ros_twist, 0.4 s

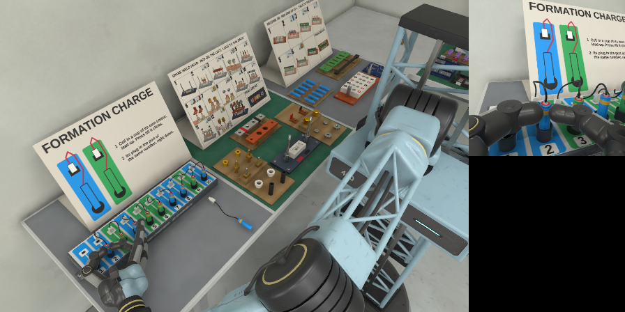R 684 -409 77, -21 -98 0, -98 21 0, 5, tips 0 -16 158, 30 99 175, 0 12 160, -30 95 176. Base. Camera 779 184 915, -48 -52 -70, -74 67 1

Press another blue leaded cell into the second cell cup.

twist: {linear: {x: 0.000, y: 0.000, z: 0.000}, angular: {x: 0.00, y: 0.00, z: 0.00}}
gripper: {position: 0.019}
thumb: {thumb_x: 0.000, thumb_y: -0.045, thumb_z: 0.014}
index: {index_x: 0.000, index_y: 0.020, index_z: -0.012}
middle: {middle_x: 0.000, middle_y: 0.059, middle_z: 0.025}
ring: {ring_x: 0.000, ring_y: 0.022, ring_z: -0.012}
cmd_vel: {linear: {x: 0.000, y: 0.000}, angular: {z: 0.000}}
